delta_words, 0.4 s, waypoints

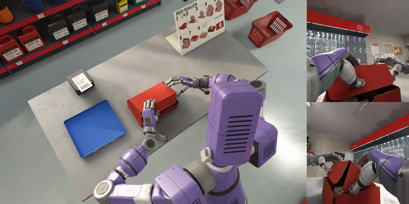R 170 1105 606, -79 42 -44, -56 -79 25, 75, tips 16 3 124, 21 93 125, 4 93 125, -12 94 122. L 76 1083 496, 33 50 80, 38 71 -59, 48, tips 15 -15 124, 21 -77 126, 4 -78 126, -12 -78 122. Base. Camera 1235, 5 90 43, 100 -6 0

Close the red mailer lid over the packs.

R down 8 away 1 tipaway 0 open 13t490487495i500500500m500500500r500500500 L left 1 down 2 away 7 tipaway 0 close 3t499497500m500500499r500500500 B500500500
